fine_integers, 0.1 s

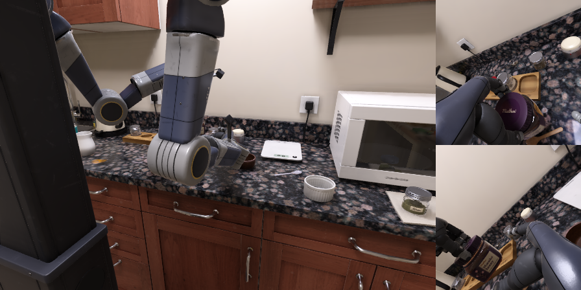R 495 -59 131, 36 93 -9, 93 -37 0, 96, tips 15 -12 123, 24 106 124, 6 106 125, -10 40 66, -21 39 59. L 537 27 190, 1 1 -100, -83 -56 -1, 68, tips 15 -8 124, 25 -90 125, 7 -90 125, -10 -43 55, -22 -42 51. Base. Camera -318 -388 409, 88 32 -35, 34 -94 -1
49539,-5914,13084,-15584,-10641,-14229,9600,1521,-1197,12310,2372,10607,12418,613,10632,12510,-964,3998,6570,-2112,3910,5949,53651,2693,18979,-27620,14710,-66,6766,1481,-763,12428,2452,-9008,12543,672,-9049,12512,-988,-4285,5548,-2185,-4158,5090,0,0,0

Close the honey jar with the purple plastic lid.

49886,-4779,14230,-17095,-9167,-15749,9596,1532,-1236,12231,2366,10609,12431,605,10591,12498,-969,4024,6515,-2083,3898,6007,53680,467,19523,-28684,12495,-34,5317,1820,-4553,11629,2215,-6923,12441,618,-7264,12213,-999,-4309,5515,-2114,-4074,5172,-6,-15,-4
